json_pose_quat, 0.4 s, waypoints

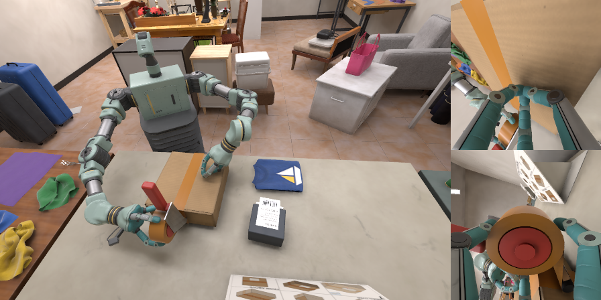R 782 -106 953, 52 86 -1, -21 12 -97, 100, tips 0 -59 147, 52 27 147, -50 26 146. L 611 81 915, -3 -65 -76, 3 76 -65, 0, tips 0 2 144, 4 -6 147, -5 -6 147. Base. Camera 1132 22 1561, -68 20 -71, 34 94 -7
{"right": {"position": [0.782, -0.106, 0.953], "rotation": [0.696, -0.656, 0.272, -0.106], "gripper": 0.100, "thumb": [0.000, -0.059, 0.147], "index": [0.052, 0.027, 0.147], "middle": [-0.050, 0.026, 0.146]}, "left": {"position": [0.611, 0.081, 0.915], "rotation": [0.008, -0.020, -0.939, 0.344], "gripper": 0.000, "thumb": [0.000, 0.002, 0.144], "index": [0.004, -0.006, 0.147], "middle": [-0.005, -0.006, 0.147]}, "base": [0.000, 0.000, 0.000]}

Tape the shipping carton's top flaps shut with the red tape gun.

{"right": {"position": [0.780, -0.105, 0.953], "rotation": [0.696, -0.656, 0.272, -0.105], "gripper": 0.085, "thumb": [-0.001, -0.026, 0.142], "index": [0.025, 0.005, 0.142], "middle": [-0.019, -0.001, 0.138]}, "left": {"position": [0.611, 0.079, 0.903], "rotation": [0.012, -0.019, -0.941, 0.339], "gripper": 0.039, "thumb": [0.000, -0.020, 0.128], "index": [-0.029, 0.016, 0.116], "middle": [0.026, 0.016, 0.116]}}
